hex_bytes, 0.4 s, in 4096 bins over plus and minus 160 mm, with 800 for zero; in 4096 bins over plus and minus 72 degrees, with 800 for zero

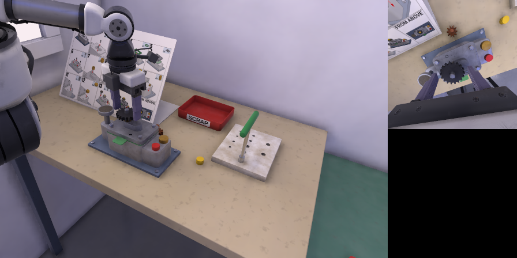R -154 383 609, 1 100 0, 79 0 -61, 70. Base. Camera 517, 4 58 81, 100 -7 0

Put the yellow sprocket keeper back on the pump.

81581B6A08057F280F5C2800800800
